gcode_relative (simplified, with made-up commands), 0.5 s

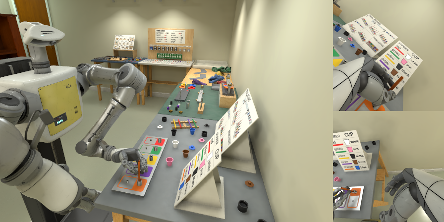R 478 -383 221, -27 64 -72, 84 -21 -50, 47, tips 13 19 134, 25 82 136, 7 82 135, -10 43 71. L 529 -141 78, 69 -70 -19, -72 -69 -7, 7, tips 17 -39 134, 26 -63 135, 7 -62 135, -11 -45 66. Base. Camera 760 -677 579, -21 89 -40, 97 23 1

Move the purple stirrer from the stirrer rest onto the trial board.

T1 G91 G1 X-0.3 Y-0.1 Z0.1 A0.0 B0.0 C0.0 S46.9
T2 G91 G1 X-3.3 Y78.4 Z11.9 A6.9 B6.4 C-2.0 S14.8
T2 M100 (thumb) -0.4 4.2 0.2
T2 M100 (index) 0.0 -3.0 0.1
T2 M100 (middle) 0.0 -3.6 -0.1
T2 M100 (ring) 0.0 0.6 3.3
